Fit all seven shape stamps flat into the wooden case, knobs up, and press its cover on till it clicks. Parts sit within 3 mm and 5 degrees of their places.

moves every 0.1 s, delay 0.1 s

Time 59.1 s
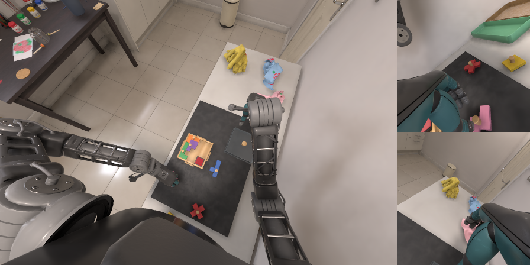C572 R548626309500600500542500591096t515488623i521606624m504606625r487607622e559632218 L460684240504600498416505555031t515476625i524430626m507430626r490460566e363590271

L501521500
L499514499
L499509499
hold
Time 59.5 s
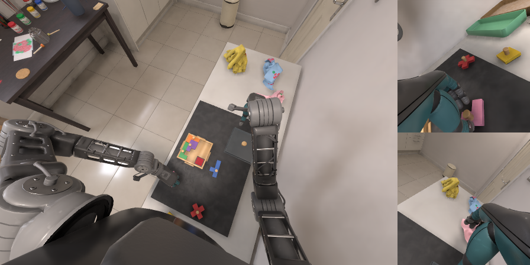C572 R548626309500600500542500591096t515488623i521606624m504606625r487607622e558632218 L460692240504600497418505556031t515476625i524430626m507430626r490460566e366595273

hold
hold
L498501500
L498501501t500493500i500506500m500506500
L498501501
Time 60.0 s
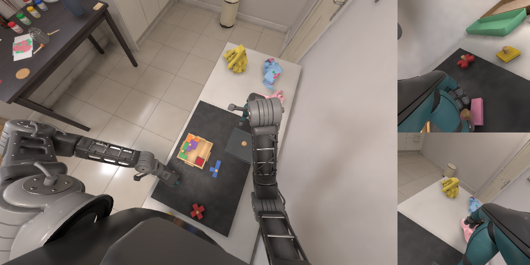C572 R548626309500600500542500591096t515488623i521606624m504606625r487607622e558632218 L460693240504600498418505556031t515476625i524430626m507430626r490460566e367596273

Lt500494500i500506500m500506500
Lt500495500i500506500m500506500
Lt500495500i500506500m500506500
Lt500495500i500506500m500507500
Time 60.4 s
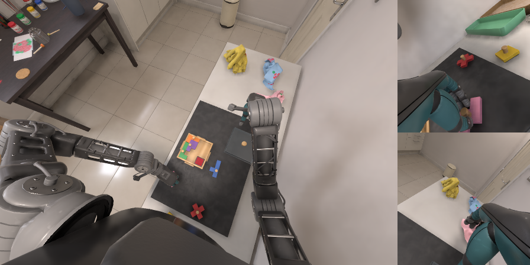C572 R548626309500600500542500591096t515488623i521606624m504606625r487607622e558632218 L459693240504600498418505556016t515469625i524437626m507438626r490460566e366596273

Lt500494499i500506499m500507499
Lt500500499i500507500m500501499
Lt500495498i499502499m499503498
Lt500490497i499503498m499504498r500500497
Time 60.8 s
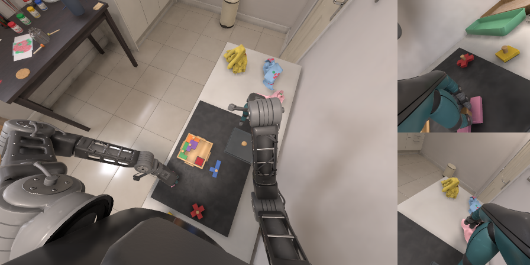C572 R548626309500600500542500591096t515488623i521606624m504606625r487607622e558632218 L459693240504600498418505556008t515466625i524444626m507443626r490460566e366596273

Lt501491498i499501499
Lt500494499m500503499r500500497
Li499502499r500500497
Li499503499
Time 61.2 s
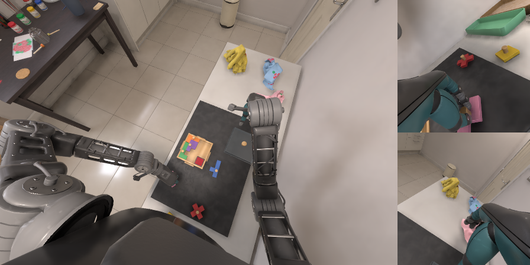C572 R548626309500600500542500591096t515488623i521606624m504606625r487607622e558632218 L459693240504600498418505556006t516464624i524443626m506443626r490460563e366596273

Lr500499498
hold
hold
L500496500
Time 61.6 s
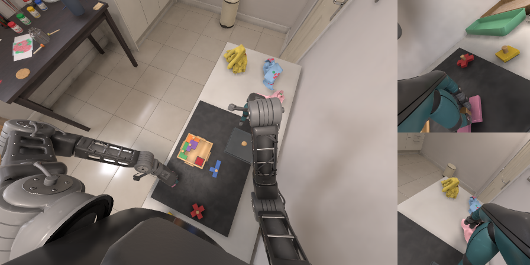C572 R548626309500600500542500591096t515488623i521606624m504606625r487607622e558632218 L459693240504600498418505556007t515465625i524443626m506443626r490459560e366596273

L500491500
L501483502500497500500
L503477505500494500500
L507472510500490500500
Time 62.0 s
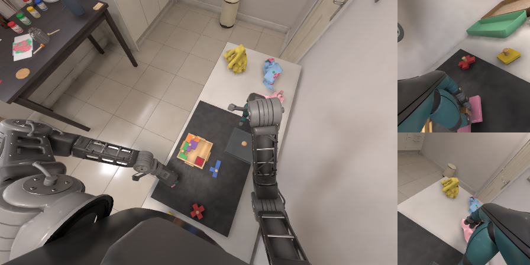C572 R548626309500600500542500591096t515488623i521606624m504606625r487607622e558632218 L460689241504600498417505555007t515465625i524443626m506443626r490459560e365594272

L512471517500489500500
L519476523500488500500
L523483528500488500500
L525490531500488500500
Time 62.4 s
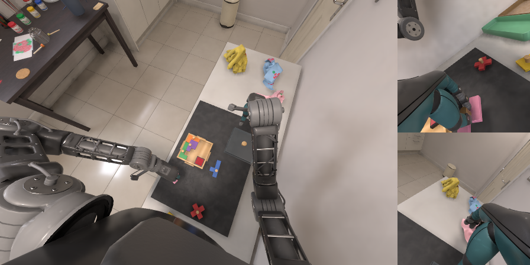C572 R548626309500600500542500591096t515488623i521606624m504606625r487607622e558632218 L464678247504600498410505543007t515465625i524443626m506443626r490459560e363589272

L525495533500488500500
L525500534500488500500
L525503533500488500500
L525508532500488500500
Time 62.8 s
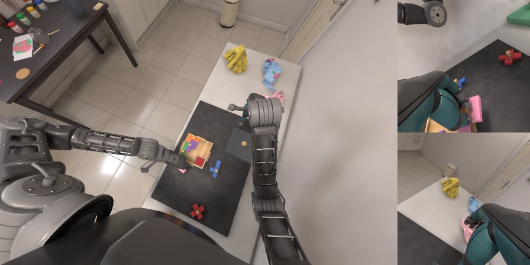C572 R548626309500600500542500591096t515488623i521606624m504606625r487607622e558632218 L474676260504600498404505527007t515465625i524443626m506443626r490459560e367594275

L523512529500488499500
L515519519501489499500t499494498r500500499
L506523508501491500500t499493498i499504499r500499499
L500520500
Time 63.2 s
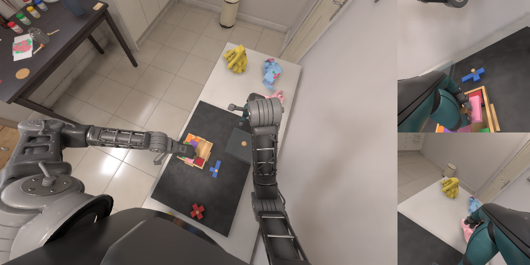C572 R548626310500600500542500591096t515488623i521606624m504606625r487607622e558632218 L483681271505600499401505510007t515465625i524443626m506443626r490459560e373602276

L499513499500498500500i499504498r500499499
L500506500t500493498
hold
Lt500495499i500502500
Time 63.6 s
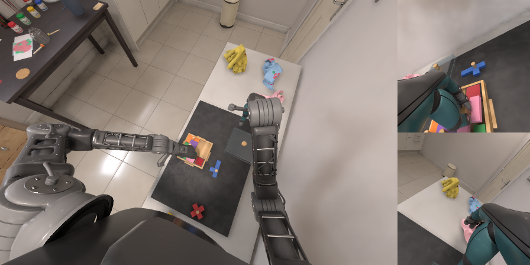C572 R548626310500600500542500591096t515488623i521606624m504606625r487607622e558632218 L484687271505600499400505505006t515464624i523444625m506443626r490458559e374605274

L499500500
Li500503499m500503499r500501501
L499501500501499500500
L500502499502498500500
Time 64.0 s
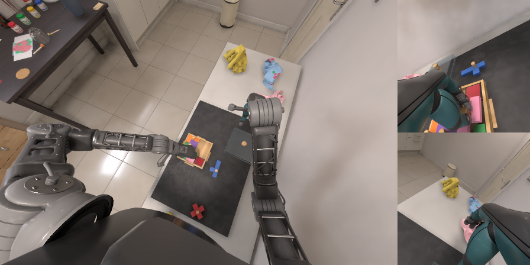C572 R548626309500600500542500591096t515488623i521606624m504606625r487607622e558632218 L483687271505600499400505506007t515465625i524444626m506443626r490458559e374605274

L500502498503498500500
L500502498503498500500
L500502499503497500500
L500502500503497500500
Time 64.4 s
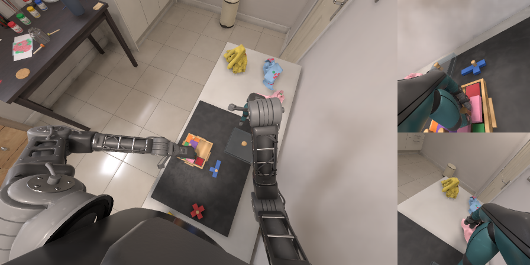C572 R548626309500600500542500591096t515488623i521606624m504606625r487607622e558632218 L483688271505600503400505503006t515465625i524444625m506443626r490459559e373607272

Lt501494498i499502499
L500500500
hold
hold
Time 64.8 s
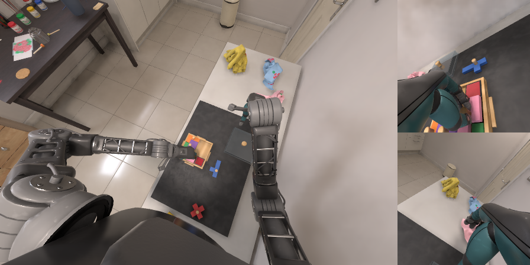C572 R548626309500600500542500591096t515488623i521606624m504606625r487607622e558632218 L483688271505600506400505501006t515464625i524443625m506443626r490459559e373608270

hold
L500500500500501500500
L501501500501501500500
L501502500501501500500
L501503500501501500500
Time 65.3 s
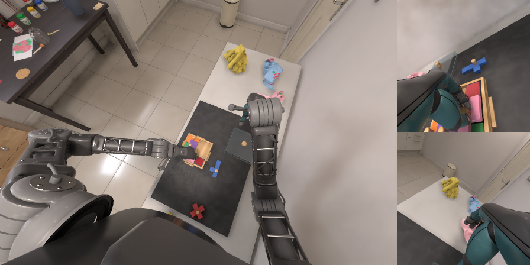C572 R548626310500600500542500591096t515488623i521606624m504606625r487607622e558632218 L483688271505600506400505501006t515464624i524443625m506443626r490459559e373608271

L501503500
L501503500
L500503500
L500503500
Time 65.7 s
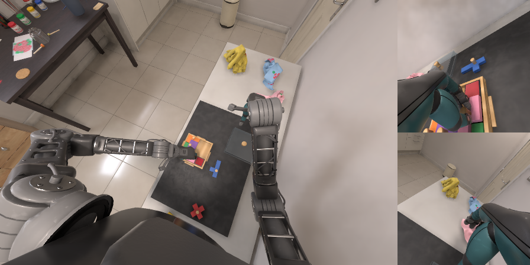C572 R548626309500600500542500591096t515488623i521606624m504606625r487607622e558632218 L484689271505600507400505502006t515464624i524443625m506443626r490459559e374609270

L500503500
L500503500
L500503500
hold
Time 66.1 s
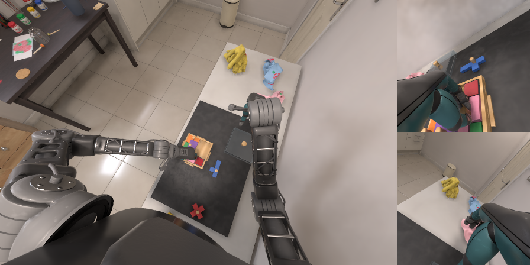C572 R548626309500600500542500591096t515488623i521606624m504606625r487607622e558632218 L484691271505600507400505502006t515464624i524443625m506443626r490459559e374609270

L500501500
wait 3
L499500500
L498500500
hold
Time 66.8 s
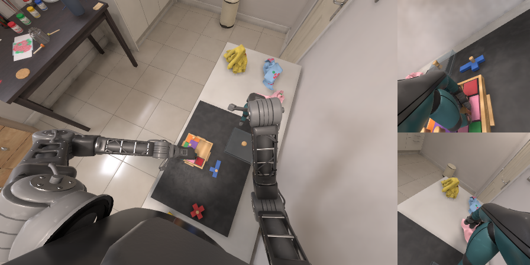C572 R548626309500600500542500591096t515488623i521606624m504606625r487607622e558632218 L484691271505600507400505502006t515464624i524443625m506443626r490459559e374609270

L499500500t500496499m500503499
Lt500499500i500501500m500501500
Lt500501500i500499500m500499500
Lt500503500i500497500m500497500
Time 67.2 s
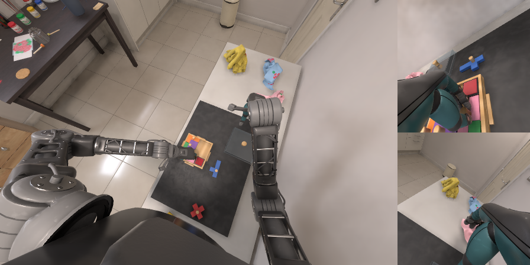C572 R548626309500600500542500591096t515488623i521606624m504606625r487607622e558632218 L483691271505600507400505502007t515465625i524443625m506442626r490459559e374609270

Lt500505500i500494500m500495500
Lt500508500i500491500m500490499r500501503
Lt500506500i500493500m500493499r500501505
Lt500503500i500497500m500497499r500501505
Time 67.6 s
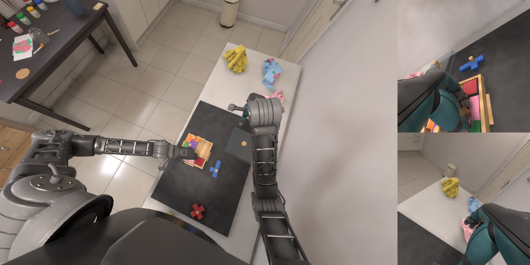C572 R548626309500600500542500591096t515488623i521606624m504606625r487607622e558632218 L483691271505600507400505502021t515471625i524436625m506435626r490459561e374609270

hold
Lr500500502
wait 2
L500498500t500503500i500496500m500497500
L500496500
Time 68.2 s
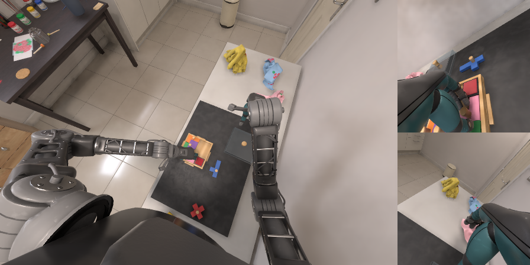C572 R548626309500600500542500591096t515488623i521606624m504606625r487607622e558632218 L483691271505600507400505502024t515473625i524434625m506433625r490460566e374609270

L500491500m500497500
L500486500
L500480500500502500500
L500477498499504500500
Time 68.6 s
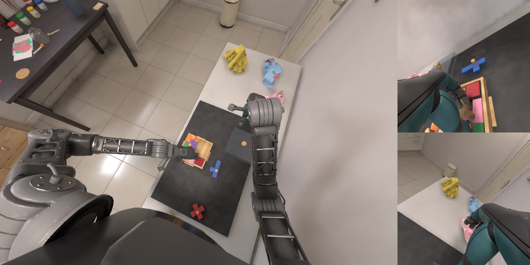C572 R548626309500600500542500591096t515488623i521606624m504606625r487607622e558632218 L483687271505600507400505502031t515476625i524430625m506430625r490460566e373608270

L501478490499507500500
L504481479499510500500
L506487468499511500500
L508493461499511500500e507508502
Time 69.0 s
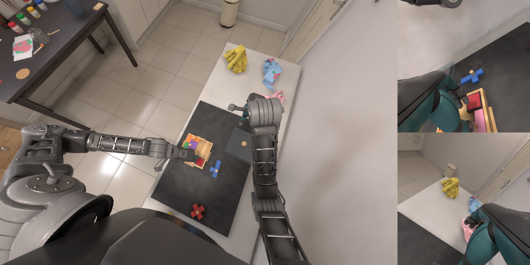C572 R548626309500600500542500591096t515488623i521606624m504606625r487607622e558632218 L484679265506600505401505514031t515476625i524430625m506430625r490460566e372604273

L508497458499511501500
L508497458499511501500
L508498457499511500500
L508499457499511500500
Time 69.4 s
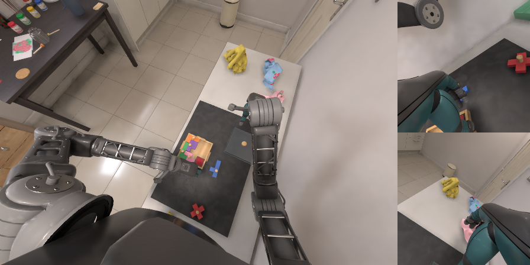C572 R548626309500600500542500591096t515488623i521606624m504606625r487607622e558632218 L487677248505600503404504528031t515476625i524430625m506430625r490460566e375608273

L508501456498511500500
L507501456498511501500
L506501456499510501500
L506499456499511500500
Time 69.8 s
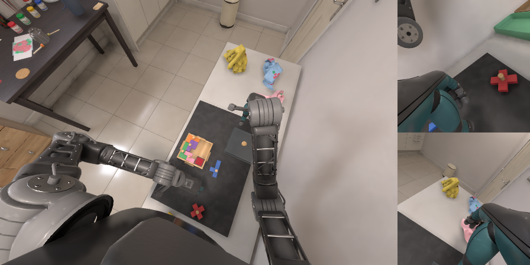C572 R548626309500600500542500591096t515488623i521606624m504606625r487607622e558632218 L490677230505600501410504543031t515476625i524430625m506430625r490460566e381616270

L506500457499511500500
L506501458499511500500
L508503458499510500500
L509506458499511501500
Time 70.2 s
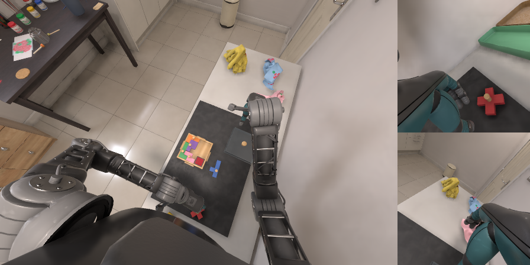C572 R548626309500600500542500591096t515488623i521606624m504606625r487607622e558632218 L492677213505600499417505556031t515476625i524430625m506430625r490460566e388624266

L507512465499511501500
L505518474498511500500
L502523487499508500500
L500524496499506500500
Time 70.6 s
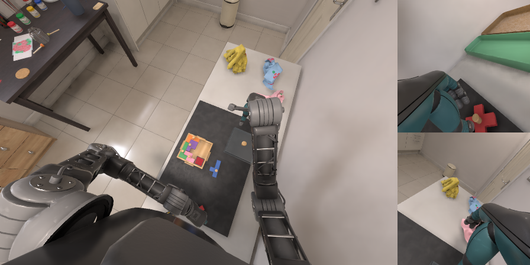C572 R548626309500600500542500591096t515488623i521606624m504606625r487607622e558632218 L495683200504600497427505568031t515476625i524430625m506430625r490460566e397631262

L499522500
L500518501
L500513500
L500508500
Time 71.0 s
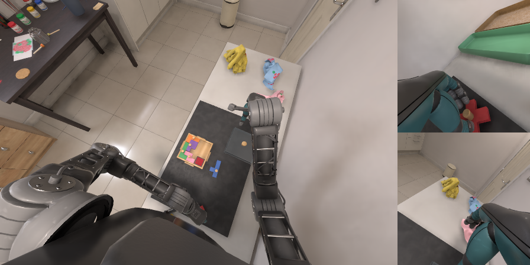C572 R548626309500600500542500591096t515488623i521606624m504606625r487607622e558632218 L495691199504600496429505570031t515476625i524430625m506430625r490460566e399632262

hold
hold
hold
Lt500493500i500505500m500505500
L500500500
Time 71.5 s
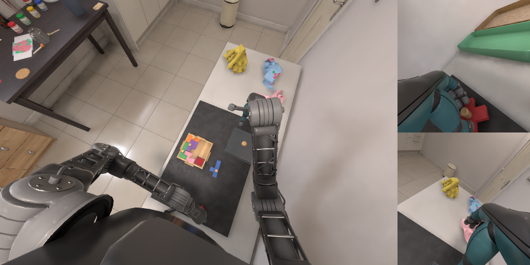C572 R548626309500600500542500591096t515488623i521606624m504606625r487607622e558632218 L495693199504600496429506570031t515476625i524430625m506430625r490460566e399632262

Lt500493500i500505500m500505500
Lt500495500i500505500m500505500
Lt500495500i500505500m500505500
Lt500495500i500505500m500505500
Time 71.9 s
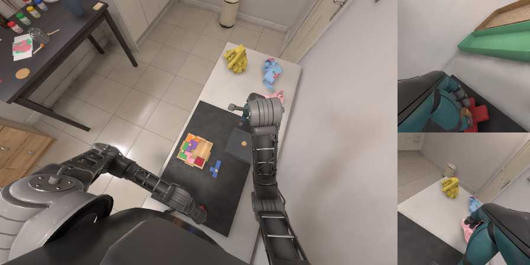C572 R548626309500600500542500591096t515488623i521606624m504606625r487607622e558632218 L495693199504600496429506570015t515467625i524437625m506437625r490460566e399632262

Lt500494500i500505500m500505500
Lt500499500i500505500m500501500
Lt500497499i500502500m500501500
Lt501493498i499502499m500503499r500500499
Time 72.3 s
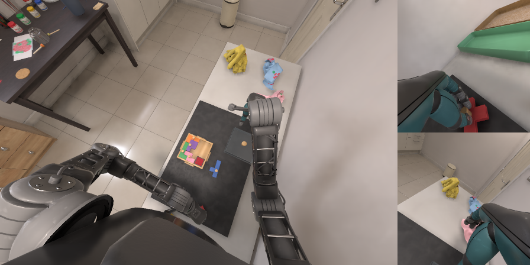C572 R548626309500600500542500591096t515488623i521606624m504606625r487607622e558632218 L495693199504600496429506570009t515465625i524442626m506440626r490460566e399632262

Lt501491497m500504498r500500497
Lt501493498
Lt500495498r500500497
Li499503499r500500497
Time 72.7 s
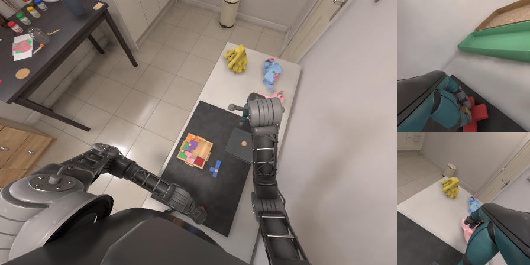C572 R548626309500600500542500591096t515488623i521606624m504606625r487607622e558632218 L495693199504600496429506570007t515463624i524441626m506441625r490460563e399632262

hold
hold
L500498500t500494499r500499499
L501495500r500499499
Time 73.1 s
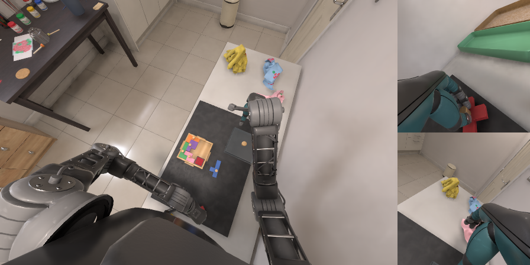C572 R548626309500600500542500591096t515488623i521606624m504606625r487607622e558632218 L495693199504600496429506570007t515463624i523442625m506441625r490460560e399632262

L501490502r500499499
L501486504r500499499
L500482508500499500500
L499479513500497500500
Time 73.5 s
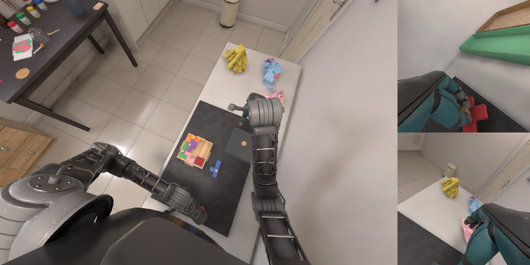C572 R548626309500600500542500591096t515488623i521606624m504606625r487607622e558632218 L495688200504600496429506570007t515463625i523442625m506441625r490458559e399632263

L499478521500494500500r500500499
L498479528500493500500t500493498i500503499
L498482534500492500500
L498486538500491500500
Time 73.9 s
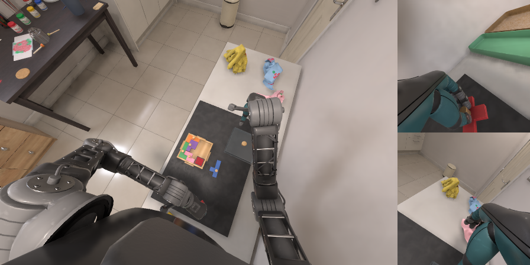C572 R548626309500600500542500591096t515488623i521606624m504606625r487607622e558632218 L495680209505600496424506564007t515463625i524442625m506441625r490458558e395628266

L498491540500491500500
L499494542500492500500t501493498
L500496542500492500500r500500499
L500497541500491500500
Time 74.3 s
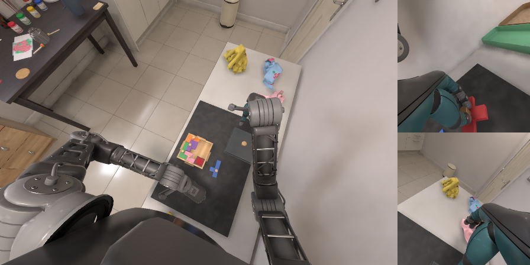C572 R548626309500600500542500591096t515488623i521606624m504606625r487607622e558632218 L494676226505600497416506555006t515463625i524442625m506441625r490458558e389621272

L499499540500491501500
L499499541501491500500
L499500541501492500500
L498501540500492500500
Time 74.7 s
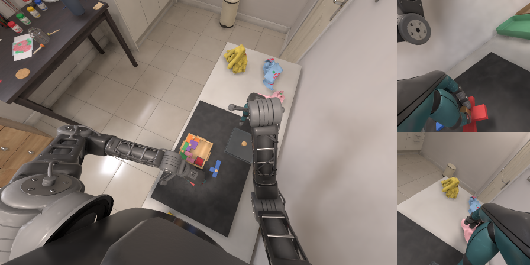C572 R548626309500600500542500591096t515488623i521606624m504606625r487607622e558632218 L494675243505600498410506544006t515463625i524442625m506441625r490458557e385615276

L497502540500491500500
L498502541500491500500
L499502541500491500500
L500503542500492500500
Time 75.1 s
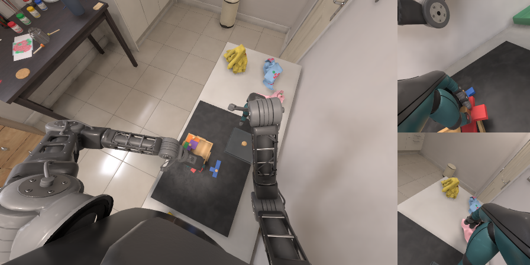C572 R548626309500600500542500591096t515488623i521606624m504606625r487607622e558632218 L493676259505600498406506533006t515463625i524442625m506441625r490458557e382610279

L499505540501492500500
L498508536501492500500e499493505
L497514525500491500500
L498519515500491500500
